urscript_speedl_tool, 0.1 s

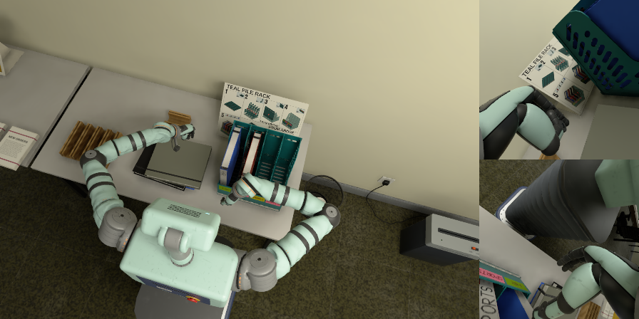R 31 1253 451, -5 80 60, -62 45 -65, 71, tips 13 -3 105, 18 81 105, 4 81 105. L -157 1329 753, 17 98 8, -71 18 -69, 0, tips 18 -37 68, 14 -40 105, 6 -37 62. Base. Camera 1523, 5 90 43, 100 -5 0

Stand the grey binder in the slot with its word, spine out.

speedl(in_tool([-0.115, 0.109, 0.057, 0.09, -0.47, -0.86]), a=5) # right
rq_move(31) # right
set_thumb([0.000, 0.000, 0.000]) # right
set_index([0.000, 0.000, 0.000]) # right
set_middle([0.000, 0.000, 0.000]) # right
speedl(in_tool([0.021, -0.151, 0.134, 0.13, 0.04, 0.02]), a=5) # left
rq_move(255) # left
set_thumb([0.000, 0.000, 0.000]) # left
set_index([0.000, 0.000, 0.000]) # left
set_middle([0.000, 0.000, 0.000]) # left
set_base([0.000, 0.000, 0.00])
